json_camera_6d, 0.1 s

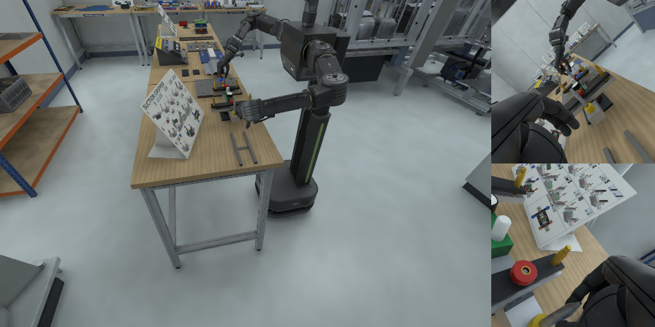R -135 -537 1415, -3 76 65, -81 36 -46, 7, tips 12 25 104, 13 52 105, 5 38 63, -9 35 56, -18 34 51. L 0 -185 980, -10 47 88, 22 87 -44, 52, tips 13 -7 105, 20 -71 106, 6 -72 105, -9 -34 55, -18 -33 50. Base. Camera 1595, 2 -74 -67
{"right": {"position": [-0.135, -0.537, 1.415], "rotation": [0.580, 0.540, -0.610, -0.814, 0.359, -0.456], "gripper": 0.007, "thumb": [0.012, 0.025, 0.104], "index": [0.013, 0.052, 0.105], "middle": [0.005, 0.038, 0.063], "ring": [-0.009, 0.035, 0.056], "little": [-0.018, 0.034, 0.051]}, "left": {"position": [0.000, -0.185, 0.980], "rotation": [0.971, -0.150, 0.186, 0.219, 0.870, -0.442], "gripper": 0.052, "thumb": [0.013, -0.007, 0.105], "index": [0.020, -0.071, 0.106], "middle": [0.006, -0.072, 0.105], "ring": [-0.009, -0.034, 0.055], "little": [-0.018, -0.033, 0.050]}, "base": [0.000, 0.000, 0.000]}

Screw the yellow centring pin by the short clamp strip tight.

{"right": {"position": [-0.135, -0.537, 1.416], "rotation": [0.580, 0.540, -0.611, -0.814, 0.359, -0.455], "gripper": 0.005, "thumb": [0.003, 0.028, 0.104], "index": [0.023, 0.050, 0.105], "middle": [0.005, 0.038, 0.063], "ring": [-0.009, 0.035, 0.055], "little": [-0.017, 0.034, 0.050]}, "left": {"position": [0.000, -0.185, 0.981], "rotation": [0.971, -0.150, 0.185, 0.219, 0.870, -0.442], "gripper": 0.052, "thumb": [0.013, -0.007, 0.105], "index": [0.020, -0.072, 0.106], "middle": [0.006, -0.072, 0.105], "ring": [-0.009, -0.034, 0.056], "little": [-0.017, -0.033, 0.050]}, "base": [0.000, 0.000, 0.000]}
